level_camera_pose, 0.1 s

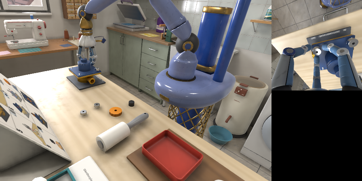R -248 321 902, 0 100 0, -9 0 -100, 35, tips 0 -26 146, 22 13 147, -22 13 147. Base. Camera 410, 3 48 88, 100 -6 0
R438580476500600500491500400035t500500500i500500500m500500500 B500500500

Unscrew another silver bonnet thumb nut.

R438580476500600500456500410025t500505498i493496497m507496497
